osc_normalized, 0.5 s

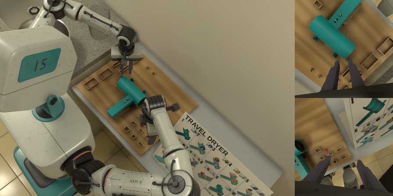R 350 -202 157, 1 0 -100, -53 -85 0, 79. L 482 119 98, 0 0 -100, -80 59 0, 26. Base. Camera 7 -468 1279, 35 31 -89, 76 -64 7

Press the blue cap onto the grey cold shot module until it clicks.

[0.000, 0.000, 0.000, 0.000, 0.000, 0.000, -0.24, -0.028, 0.139, -0.254, 0.001, -0.005, 0.221, 0.59, 0.000, 0.000, 0.000]
